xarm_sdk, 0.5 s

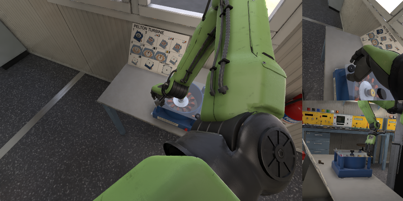R 373 -293 177, -7 -2 -100, 99 -13 -6, 40, tips 14 19 124, 24 74 125, 6 75 125, -10 41 65. Base. Head -37 57. Camera 106 -42 748, 43 -33 -84, -61 -80 0
arm.set_servo_cartesian([372.8, -293.3, 176.5, -176.3, 1.4, 82.4])
arm.set_gripper_position(357)
arm.move_thumb(14.5, 19.1, 124.0)
arm.move_index(23.5, 74.3, 125.5)
arm.move_middle(5.9, 74.6, 125.1)
arm.move_ring(-9.9, 40.6, 65.2)
base.move(0.0, 0.0, 0.0)
head.move(-37.3, 57.3)

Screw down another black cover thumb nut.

arm.set_servo_cartesian([372.1, -295.6, 176.2, -175.9, -2.3, 99.5])
arm.move_thumb(14.6, 19.7, 124.1)
arm.move_index(23.5, 74.4, 125.5)
arm.move_middle(5.8, 75.0, 125.2)
arm.move_ring(-9.9, 40.4, 65.7)
